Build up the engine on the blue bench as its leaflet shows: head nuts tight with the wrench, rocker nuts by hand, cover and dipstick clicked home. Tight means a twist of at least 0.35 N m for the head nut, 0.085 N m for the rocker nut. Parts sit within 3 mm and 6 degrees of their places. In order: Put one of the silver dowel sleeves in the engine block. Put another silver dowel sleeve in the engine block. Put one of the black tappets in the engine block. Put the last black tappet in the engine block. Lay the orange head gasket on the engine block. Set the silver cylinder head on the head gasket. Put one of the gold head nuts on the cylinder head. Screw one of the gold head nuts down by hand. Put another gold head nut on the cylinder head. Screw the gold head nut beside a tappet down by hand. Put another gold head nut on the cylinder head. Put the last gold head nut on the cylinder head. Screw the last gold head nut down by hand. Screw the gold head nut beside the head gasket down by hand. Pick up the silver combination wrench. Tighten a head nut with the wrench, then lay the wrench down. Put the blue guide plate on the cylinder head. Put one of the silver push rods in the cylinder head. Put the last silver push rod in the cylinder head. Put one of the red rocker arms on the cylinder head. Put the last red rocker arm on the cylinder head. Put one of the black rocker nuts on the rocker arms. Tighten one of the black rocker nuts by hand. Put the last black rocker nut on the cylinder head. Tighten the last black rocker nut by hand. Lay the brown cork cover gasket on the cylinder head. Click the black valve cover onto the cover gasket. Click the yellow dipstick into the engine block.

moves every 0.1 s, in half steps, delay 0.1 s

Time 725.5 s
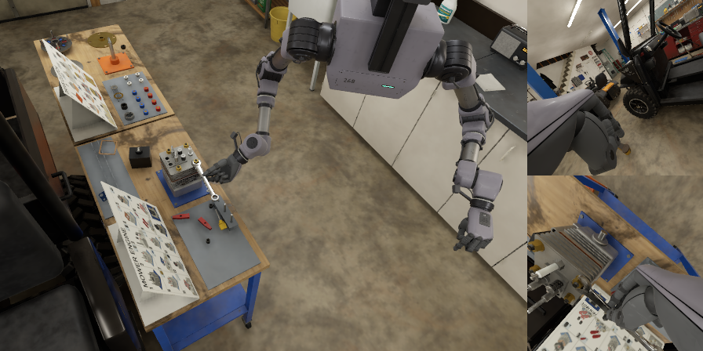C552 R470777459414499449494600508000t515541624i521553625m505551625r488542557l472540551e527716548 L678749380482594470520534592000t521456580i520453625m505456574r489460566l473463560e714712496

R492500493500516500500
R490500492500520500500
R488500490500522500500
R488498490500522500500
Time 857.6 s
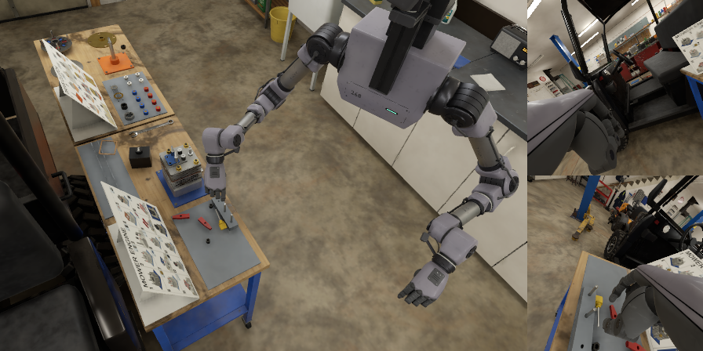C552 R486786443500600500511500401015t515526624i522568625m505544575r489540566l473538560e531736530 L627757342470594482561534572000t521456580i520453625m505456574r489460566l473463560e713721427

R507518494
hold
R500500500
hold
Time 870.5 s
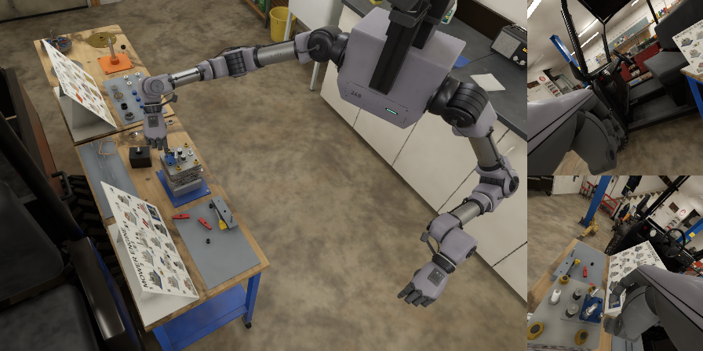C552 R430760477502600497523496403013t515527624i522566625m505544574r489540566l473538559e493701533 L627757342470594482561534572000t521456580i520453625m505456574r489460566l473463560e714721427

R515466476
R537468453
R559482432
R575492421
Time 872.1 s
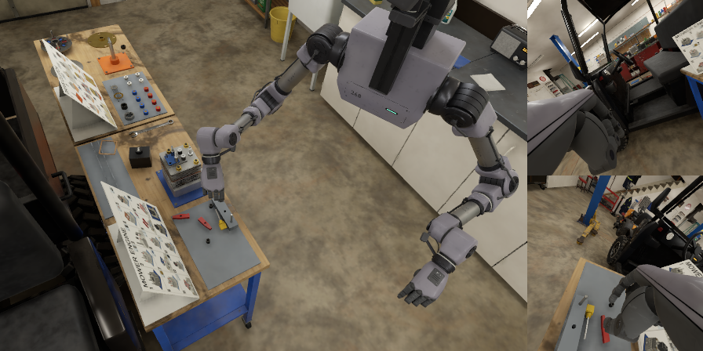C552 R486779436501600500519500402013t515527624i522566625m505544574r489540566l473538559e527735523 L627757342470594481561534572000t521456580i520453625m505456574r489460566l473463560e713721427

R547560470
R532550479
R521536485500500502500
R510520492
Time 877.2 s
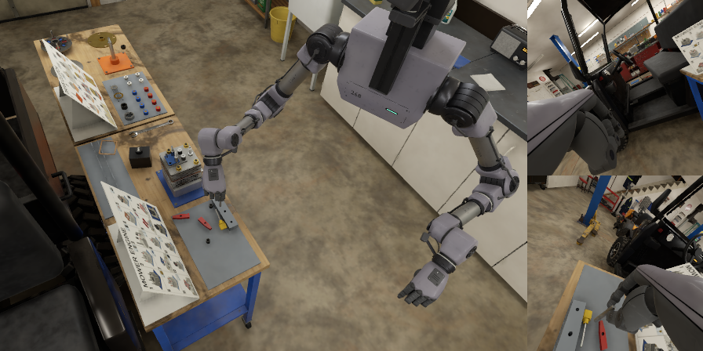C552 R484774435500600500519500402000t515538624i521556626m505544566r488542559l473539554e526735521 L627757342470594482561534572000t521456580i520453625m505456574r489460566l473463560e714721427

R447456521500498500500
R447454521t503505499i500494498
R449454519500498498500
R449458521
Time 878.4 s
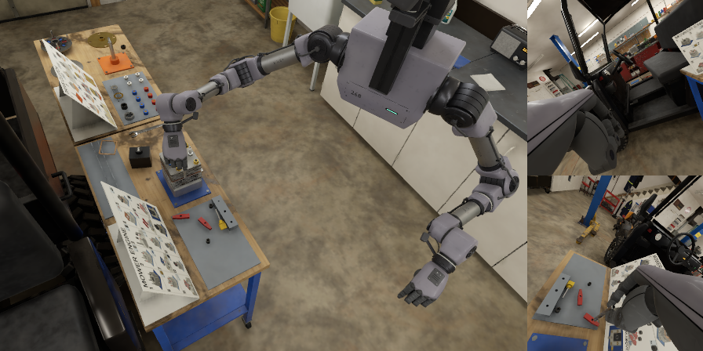C552 R450755452500600500523500403000t516537624i521556626m505544566r488542559l473539554e499710531 L627757342470594482561534572000t521456580i520453625m505456574r489460566l473463560e714721427

R448498546
R454500551t500506498
R464502551
R471504547
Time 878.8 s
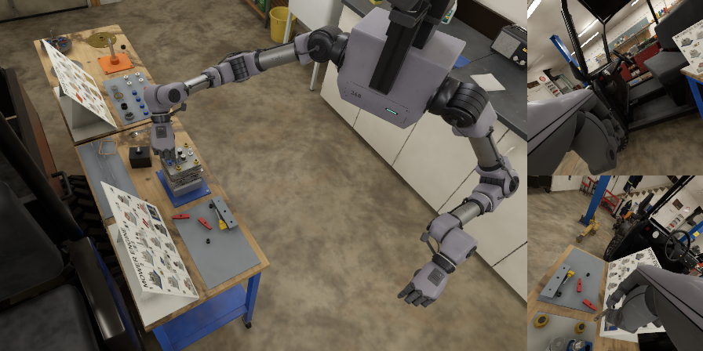C552 R439754461500600500523500403000t516538624i521556626m505544566r488542559l473539554e496705532 L627757342470594482561534572000t521456580i520453625m505456574r489460566l473463560e714721427

R481504537
R487502527
R493502514
hold
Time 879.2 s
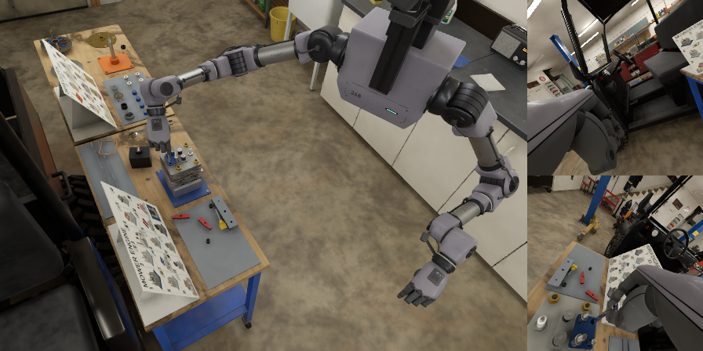C552 R435755469500600500522500403000t515538624i521556626m505544566r488542559l473539554e494701535 L627757342470594482561534572000t521456580i520453625m505456574r489460566l473463560e714721427

hold
hold
R500502500498498498500
R502504500493498497500
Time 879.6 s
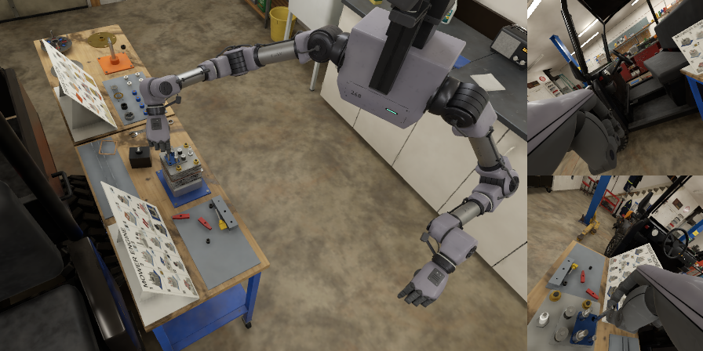C552 R434755470500600500522500403000t515538624i521556626m505544566r488542559l473539554e494701535 L627757342470594482561534572000t521456580i520453625m505456574r489460566l473463560e714721427

R502504500491500498500
R502504502491502498500t502505499
R500504500493500497500
R500506500
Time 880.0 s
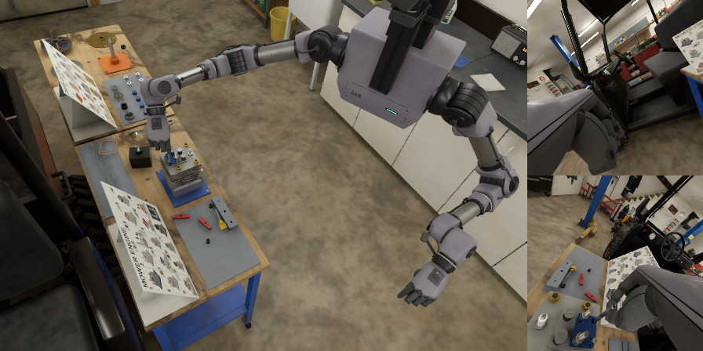C552 R435756469502600495523495403000t515538624i521556626m505544566r488542559l473539554e494701536 L627757342470594482561534572000t521456580i520453625m505456574r489460566l473463560e714721427

R500508498
R500508500
R500508500
R500508500t500506498
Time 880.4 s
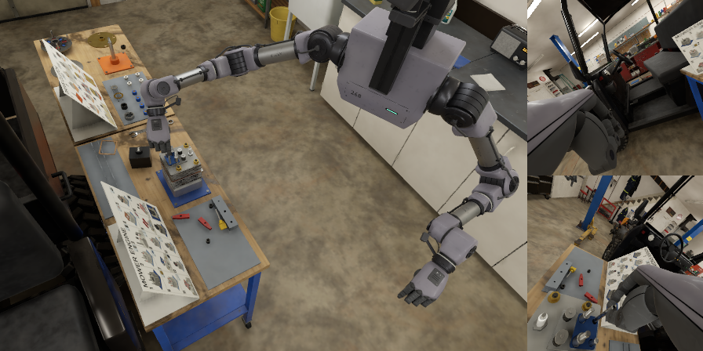C552 R435758469503600494523493403000t515539624i521554625m505544566r488542559l473539554e494702535 L627757342470594482561534572000t521456580i520453625m505456574r489460566l473463560e714721427

R500510500
R500512500
R500518500
R500522500t500498501i500501501m500500508r500498507l500499506
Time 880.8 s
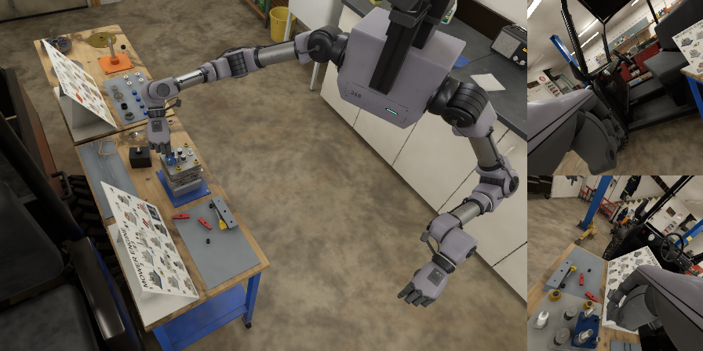C552 R435760469503600494523493403000t515543623i521551624m505544566r488542559l473539554e495703534 L627757342470594482561534572000t521456580i520453625m505456574r489460566l473463560e714721427

R500522500t500500501i500499501
R500522502m500500507
R500522500t500501500i500498499m500500502r500500501l500500501
R500522500t501505499i500495498m500500497r500500497l500500498
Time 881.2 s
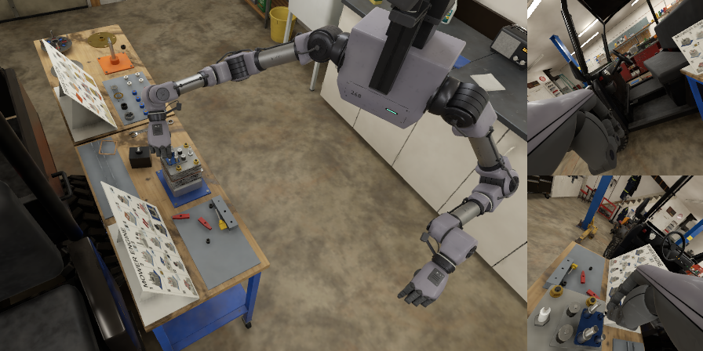C552 R435764469503600493523493403000t515542624i521551625m505543574r489540566l473538560e495705532 L627757342470594482561534572000t521456580i520453625m505456574r489460566l473463560e714721427

R500520500i500495498
R500518500m500500497r500500497l500500497
R502522502m500500497r500500497
R505524503m500500497l500500498
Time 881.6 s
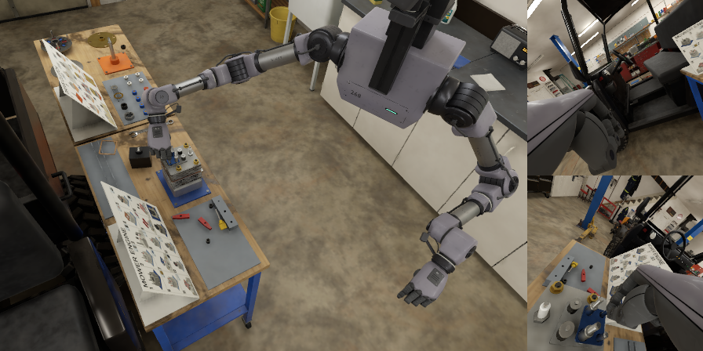C552 R434766469502600493523493403000t515542624i521549625m505543571r489540563l473538557e496706530 L627757342470594482561534572000t521456580i520453625m505456574r489460566l473463560e714721427

Rm500500497r500501498l500500498
hold
hold
Rm500501499r500501499l500501499
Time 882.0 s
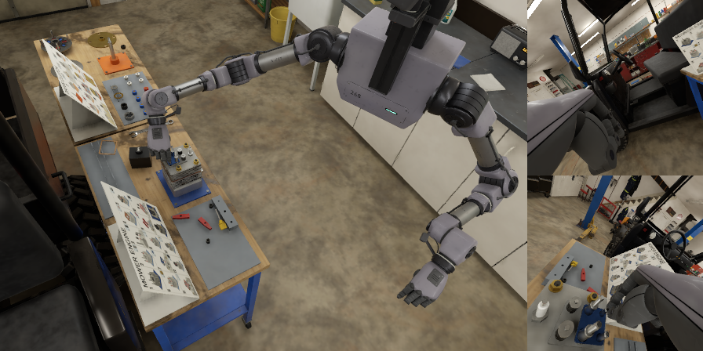C552 R434768469502600493523493403000t514544624i521552625m505543567r489541560l473538555e496707529 L627757342470594482561534572000t521456580i520453625m505456574r489460566l473463560e713721427

hold
R505500505t502503499l500501499
R503494505r500500499
R503486505
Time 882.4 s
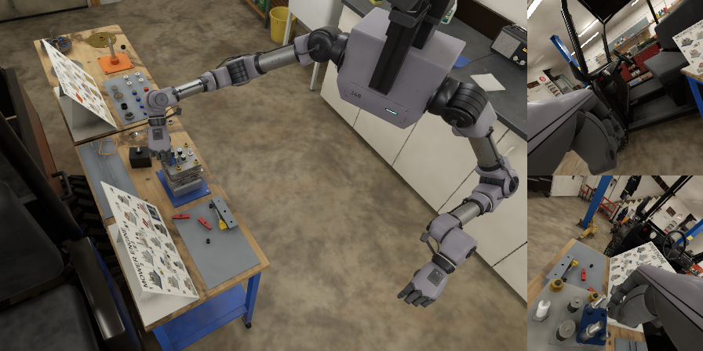C552 R434769469502600493523493403000t513544624i521552625m505544566r488542559l473539554e496707529 L627757342470594482561534572000t521456580i520453625m505456574r489460566l473463560e714721427

R503478505
R503472505t502497500i500499499m500499502r500500502l500500501
R503468503t501487501i501509500m500499505r500499505l500499504
R500466502t501482501i502517501m500500506r500499506l500499505
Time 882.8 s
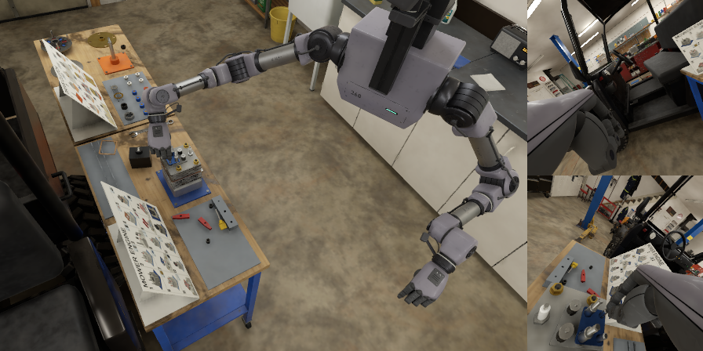C552 R435765469502600494523493403000t514544624i521551625m505544567r488542559l473539554e496705531 L627757342470594482561534572000t521456580i520453625m505456574r489460566l473463560e714721427

R500468498t500484501i501516501m500500506r500499505l500499504
R500474498t500490500
R500480500l500500501
hold
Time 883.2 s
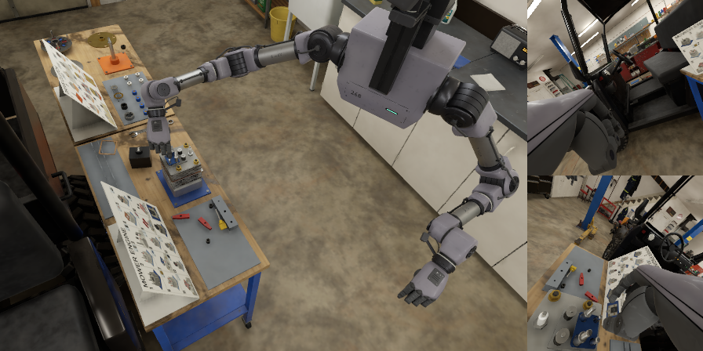C552 R435758469502600494523493403014t515526625i522568626m505543574r489540565l473538559e494702534 L627757342470594482561534572000t521456580i520453625m505456574r489460566l473463560e714721427

R500496500
hold
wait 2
Rt500496501i501506501m500500504
Rt500485502i502517502m500502521
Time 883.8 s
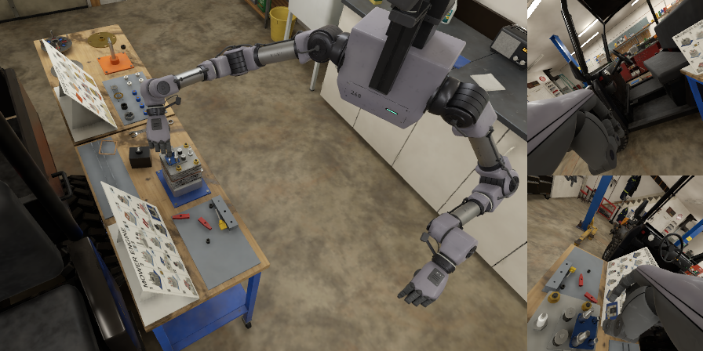C552 R435757469503600494523493403016t515524624i522568626m505543575r489540566l473538559e494701535 L627757342470594482561534572000t521456580i520453625m505456574r489460566l473463560e714721427

Rt500474501i503529500m500523541
Rt500470498i503529498m500555544
Rt500477496i502518497m500553528
Ri501509498m500536510
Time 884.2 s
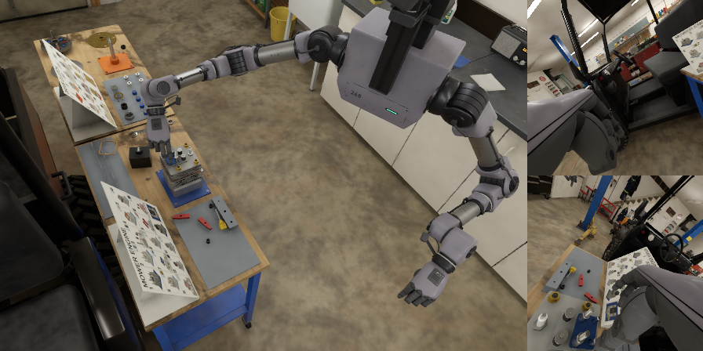C552 R435757469503600494523493403087t515493624i526602625m505589625r489540566l473538559e494701535 L627757342470594482561534572000t521456580i520453625m505456574r489460566l473463560e714721427

Rt500495499m500518500
hold
hold
R513500485500508500500i500497501m500499500
